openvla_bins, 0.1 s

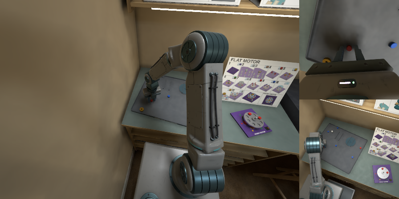R 14 4 819, 0 60 80, 95 -25 19, 34. Base. Camera 682, 0 -60 -80

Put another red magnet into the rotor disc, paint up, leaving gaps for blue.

128 128 128 128 128 128 78 128 128 128
